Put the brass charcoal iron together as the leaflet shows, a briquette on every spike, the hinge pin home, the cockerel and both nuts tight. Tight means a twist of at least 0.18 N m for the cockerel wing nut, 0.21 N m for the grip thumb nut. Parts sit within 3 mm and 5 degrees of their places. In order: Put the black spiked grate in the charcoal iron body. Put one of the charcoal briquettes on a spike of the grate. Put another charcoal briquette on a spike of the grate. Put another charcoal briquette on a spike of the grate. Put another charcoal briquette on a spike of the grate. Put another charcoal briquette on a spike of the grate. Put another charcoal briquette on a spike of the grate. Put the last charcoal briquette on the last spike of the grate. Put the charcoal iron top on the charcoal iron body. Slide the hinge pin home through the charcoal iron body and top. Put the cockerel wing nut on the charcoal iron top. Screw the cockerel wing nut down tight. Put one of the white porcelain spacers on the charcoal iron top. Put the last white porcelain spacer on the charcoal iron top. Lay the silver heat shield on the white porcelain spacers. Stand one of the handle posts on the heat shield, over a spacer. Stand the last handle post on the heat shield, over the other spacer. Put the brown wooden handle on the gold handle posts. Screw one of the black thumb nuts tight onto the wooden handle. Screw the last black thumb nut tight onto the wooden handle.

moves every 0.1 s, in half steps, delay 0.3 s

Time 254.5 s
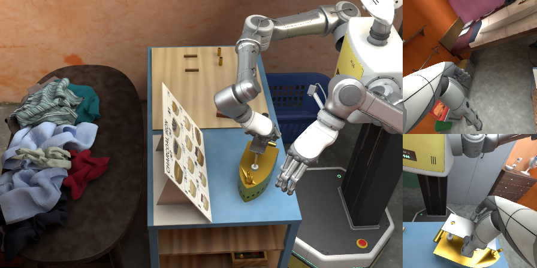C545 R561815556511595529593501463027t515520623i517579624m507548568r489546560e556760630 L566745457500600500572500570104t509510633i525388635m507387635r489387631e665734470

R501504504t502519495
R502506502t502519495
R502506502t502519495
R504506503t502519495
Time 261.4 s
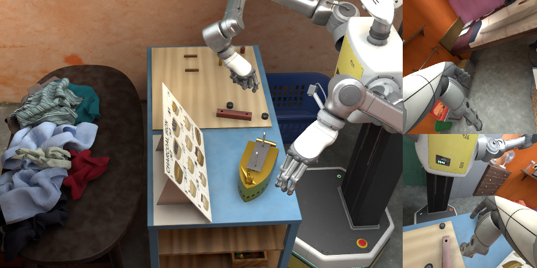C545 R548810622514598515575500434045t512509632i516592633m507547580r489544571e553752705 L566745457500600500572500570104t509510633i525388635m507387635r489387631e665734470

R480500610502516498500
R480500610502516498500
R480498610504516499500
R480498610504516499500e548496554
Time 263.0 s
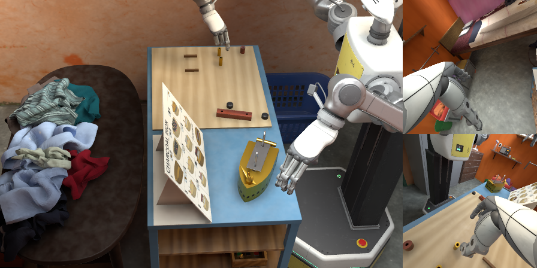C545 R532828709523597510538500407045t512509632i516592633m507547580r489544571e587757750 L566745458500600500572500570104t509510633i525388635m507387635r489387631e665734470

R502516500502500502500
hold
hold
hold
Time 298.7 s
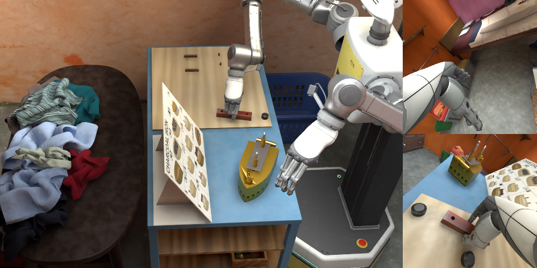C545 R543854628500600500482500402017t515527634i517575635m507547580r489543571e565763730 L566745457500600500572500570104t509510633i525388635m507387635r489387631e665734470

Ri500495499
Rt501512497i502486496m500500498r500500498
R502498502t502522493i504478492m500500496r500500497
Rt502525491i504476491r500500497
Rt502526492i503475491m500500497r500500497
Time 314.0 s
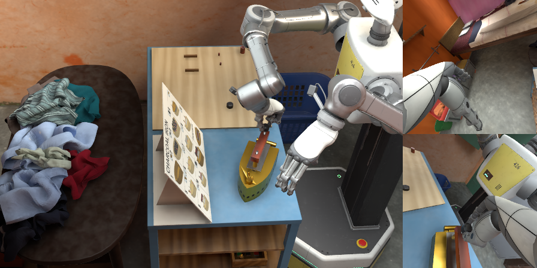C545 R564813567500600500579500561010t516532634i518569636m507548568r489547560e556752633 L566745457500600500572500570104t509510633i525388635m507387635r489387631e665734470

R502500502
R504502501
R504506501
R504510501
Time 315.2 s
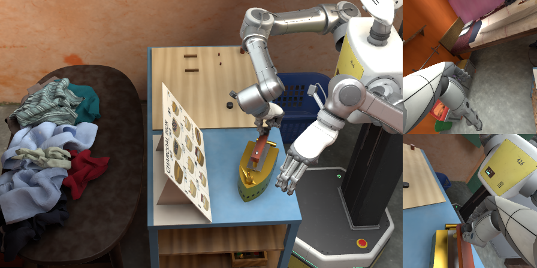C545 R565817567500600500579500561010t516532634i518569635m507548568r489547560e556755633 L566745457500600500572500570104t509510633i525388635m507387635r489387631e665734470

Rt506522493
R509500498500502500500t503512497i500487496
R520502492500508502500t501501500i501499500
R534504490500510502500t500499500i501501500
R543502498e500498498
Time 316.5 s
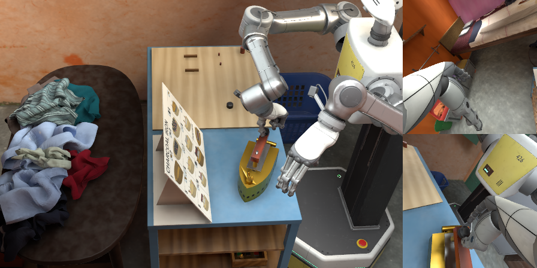C545 R567818569499600500582501557027t513519634i518576635m507547571r489545563e555754636 L567745457500600500572500570104t509510633i525388635m507387635r489387631e665734470

R447498457e522514441
R480500468t500501500m500500502r500500501e517508456
R514500482e510502480
R528500481e511502476
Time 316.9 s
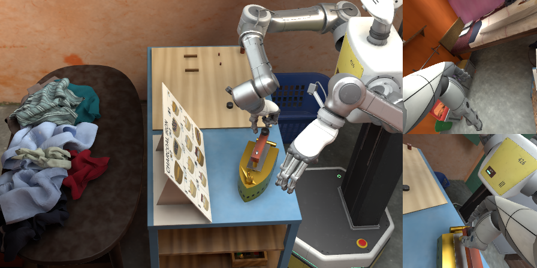C545 R560817570500600500582500557022t514524634i517578635m506547579r489544570e554755638 L567744458500600500572500570104t509510633i525388635m507387635r489387631e665734470

R527500468e517504465
R514500462i498494499
R518498479i499492499
R549498522i500491499
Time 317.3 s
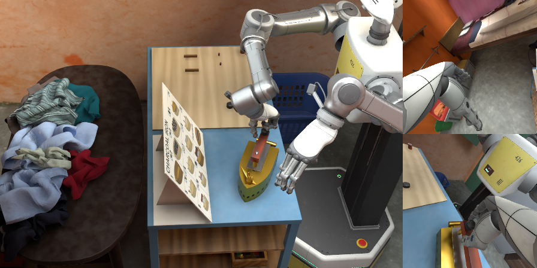C545 R562818566500600500582500557024t514524634i517583636m507547580r489544571e556756632 L566744458500600500572500570104t509510633i525388635m507387635r489387631e665734470

R558498548i500497500e479488547
R524496541i500501500e486492532
R491496525e493502515
R477500524e493504517
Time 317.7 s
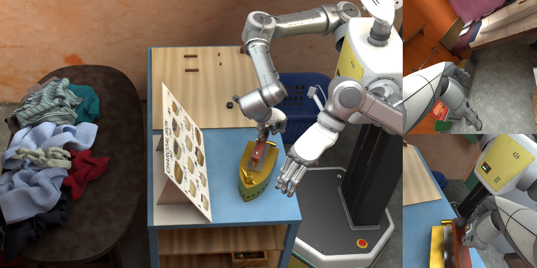C545 R568818564499600500582501557021t514524634i516576635m507546580r489544571e557756630 L566745457500600500572499570104t509510633i525388635m507387635r489387631e665734470

R479500533t501504500e491498527
R492498539t501506500
R485496524t501508499
R454498485t502510499
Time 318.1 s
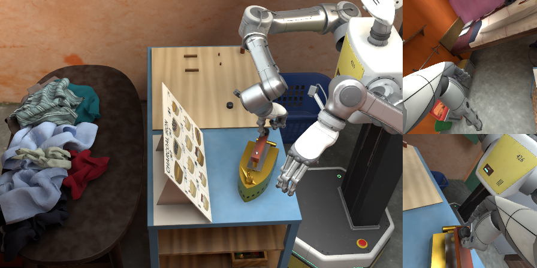C545 R567818569499600500582501557027t513519634i516577635m507547580r489544571e555755636 L567745457500600500572500570104t509510633i525388635m507387635r489387631e665734470

R446498461
R480500466t500499500
R514500478
R529500479e513496474
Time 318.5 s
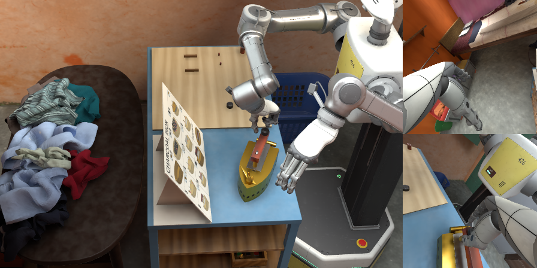C545 R560817570500600500582500557020t515526634i516577635m507547580r489544571e554755638 L567744458500600500572500570104t509510633i525388635m507387635r489387631e665734470

R526500470i498495500
R511498463
R518498481i500491499
R551500522i500491499
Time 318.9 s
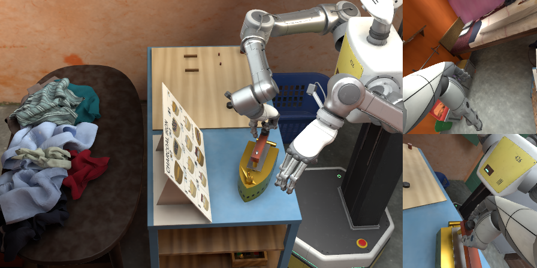C545 R561818565500600500582500557024t514524634i517583636m507547580r489544571e556756631 L566744458500600500572500570104t509510633i525388635m507387635r489387631e665734470

R560498548i500496499e479488547
R525496540i500501500e487490534
R489496524e494500511
R475500524i500502500e493504517
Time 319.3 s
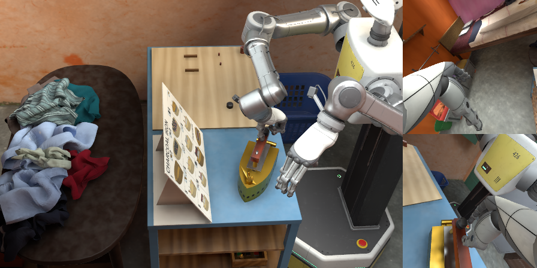C545 R568818564499600500582501557020t514524634i516575635m507546580r489544571e557756630 L566745457500600500572499570104t509510633i525388635m507387635r489387631e665734470

R479500533i500501500e489504524
R492498539t501506500e488502528
R501496535e492498521
R506498522t502509499
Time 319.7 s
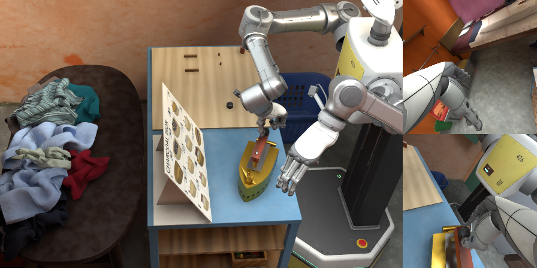C545 R567818569499600500582501557027t513519634i516577635m507547580r489544571e555754636 L567745457500600500572500570104t509510633i525388635m507387635r489387631e665734470

Rt502510499
Rt502510499
hold
Rt502508499
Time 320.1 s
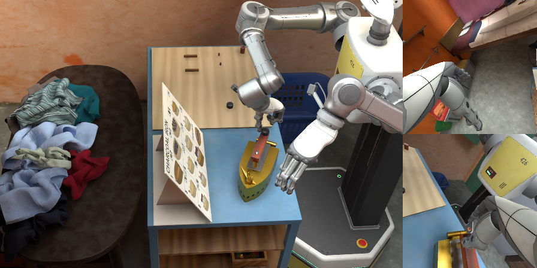C545 R566818575499600500582501557025t514520634i516577635m507547580r489544571e553754641 L566744458500600500572500570104t509510633i525388635m507387635r489387631e665734470

R502498498
R474498477t501507499
R444498454
R459498459t500501500
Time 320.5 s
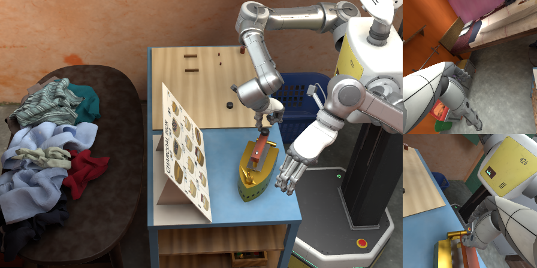C545 R566818575499600500583501556022t514524634i516577635m507547580r489544571e553754641 L566745457500600500572500570104t509510633i525388635m507387635r489387631e665734470

R500500478t499495500e514500470
R524498482t499494501
R528498473
R517498465i498495500
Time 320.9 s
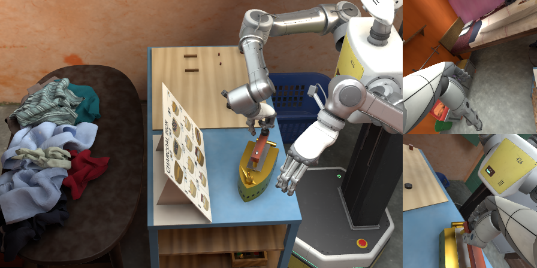C545 R558818567500600501582500557017t515530634i517581635m507547580r489544571e555757633 L566745457500600500572500570104t509510633i525388635m507387635r489387631e665734470

R510500467t500499500i499492500
R532500502i500491500
R561498541i500492499e481484543
R544496547498500500500i500499500
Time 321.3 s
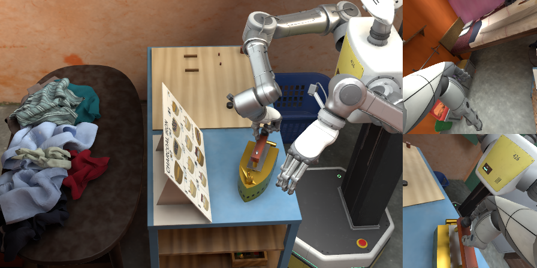C545 R563817562500600500582500557024t514524634i516583636m507547580r489544571e558756629 L567745457500600500572500570104t509510633i525388635m507387635r489387631e665734470

R506496532i500502500
R482500521
R476500528
R487500536t501505500
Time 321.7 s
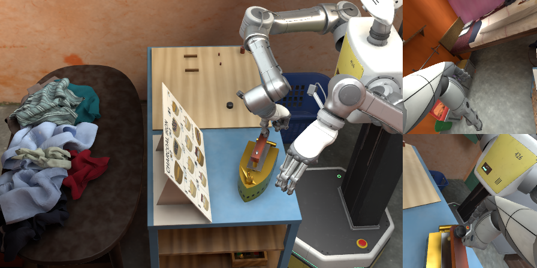C545 R570817567499600499582501557023t514522634i516576636m507547580r489544571e555754634 L567744458500600500572500570104t509510633i525388635m507387635r489387631e665734470

R493498537t501507499
R471498504e504502489
R441498468t502510499e520508449
R461498460t500503500e521512445
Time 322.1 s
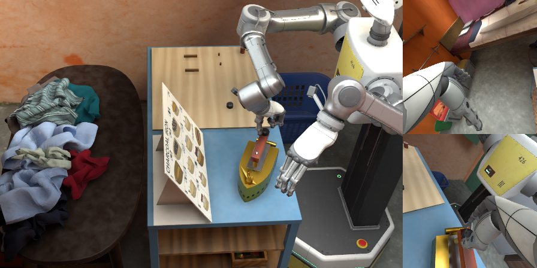C545 R566818572499600499582501557028t513518635i516577636m507547580r489544571e553755639 L566745457500600500572500570104t509510633i525388635m507387635r489387631e665734470

R501500476t500499500e512508470
R524498482t500497500e510500480
R530498473
R519498463
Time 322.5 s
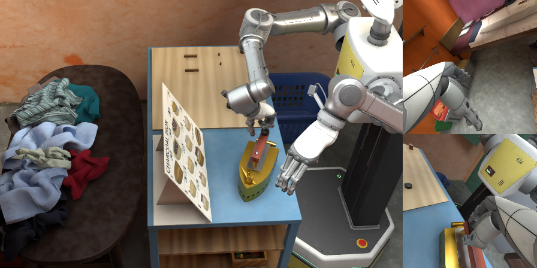C545 R558818568500600500582500557020t515526634i517579636m507547580r489544571e555756633 L566745457500600500572500570104t509510633i525388635m507387635r489387631e665734470

R510498467i499492498
R532500502i500491498
R561500541e481486543
R546496548i500500501
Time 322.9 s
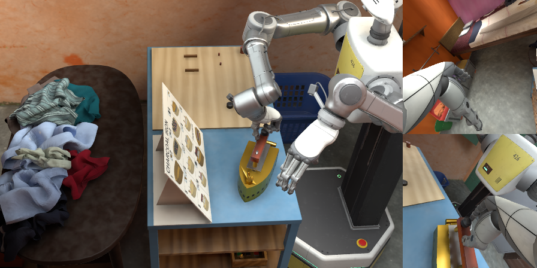C545 R563817562500600500582500557025t514524634i516583636m507547580r489544571e558756629 L567744457500600500572500570104t509510633i525388635m507387635r489387631e665734470

R506494532i500502501
R482498521
R476500528
R484500538t501505500
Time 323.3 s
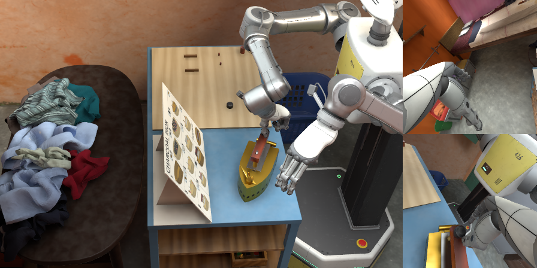C545 R570817567499600499582501557023t514522634i516577635m507546580r489544571e556754634 L566744458500600500572500570104t509510633i525388635m507387635r489387631e665734470

R493498537t501507500
R471498504t501509500
R443498467t502509499e519512445
R461500460t501503499
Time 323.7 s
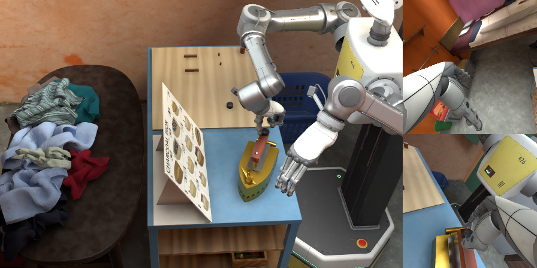C545 R566818572499600499582501557028t513518635i516578635m507546580r489544571e553755639 L566745457500600500572500570104t509510633i525388635m507387635r489387631e665734470

R501500476t500498500
R524498482
R529498475
R519500465i498494499
